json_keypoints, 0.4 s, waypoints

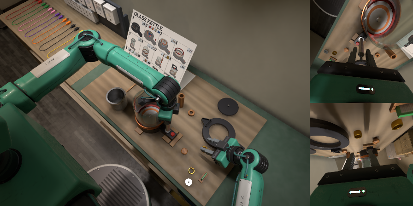R 540 -303 89, 0 77 -64, -100 0 0, 43. L 499 -120 174, 1 -1 -100, 88 48 1, 28. Base. Camera 217 -350 916, 35 37 -86, 65 -75 -6
{"right": {"points": [539.5, -394.5, 165.8, 571.4, -302.5, 88.8, 507.9, -302.5, 88.7]}, "left": {"points": [497.4, -118.7, 294.4, 520.1, -108.6, 174.6, 477.7, -131.8, 174.3]}, "base": [0.0, 0.0, 0.000]}

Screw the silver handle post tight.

{"right": {"points": [539.0, -394.5, 165.9, 570.9, -302.5, 88.9, 507.5, -302.5, 88.9]}, "left": {"points": [497.6, -119.4, 294.3, 520.2, -108.6, 174.5, 478.2, -132.4, 174.1]}, "base": [0.1, 0.0, 0.000]}
